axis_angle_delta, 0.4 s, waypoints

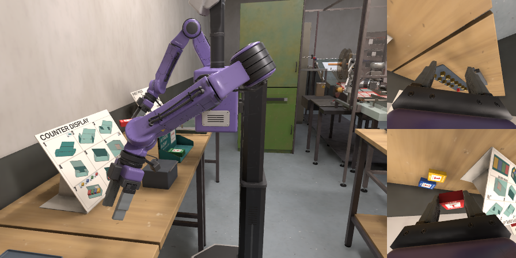R 485 -95 1061, 53 34 -78, -54 84 0, 55. L 281 594 993, 33 33 -89, -70 71 1, 70. Base. Camera -36 1158 1374, 16 -95 -27, -99 -16 -3

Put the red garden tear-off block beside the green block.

right position: 0.0 0.0 0.0; rotation: -0.06 -1.00 0.02 0.2; gripper: 4.8
left position: 0.0 0.0 0.0; rotation: -0.17 -0.85 -0.49 0.1
base: -10.5 0.0 0.0
